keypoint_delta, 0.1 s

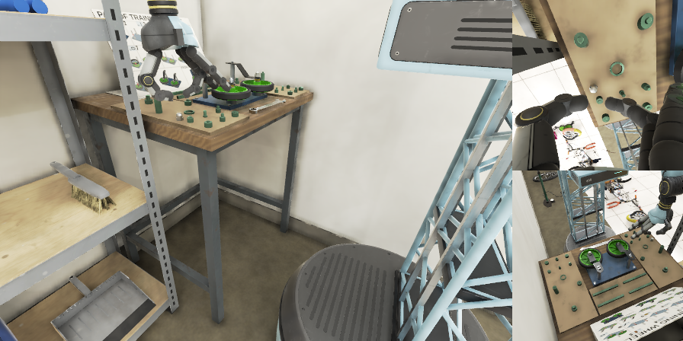R -189 146 630, 5 100 3, 78 -6 63, 26, tips 0 -27 158, 30 121 160, 0 22 160, -30 124 157. Base. Camera 1012, 2 49 87, 100 -3 0

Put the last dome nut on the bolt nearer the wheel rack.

R500512499502500502495501497t500502500i500504497m500499500r500499500 B500500500
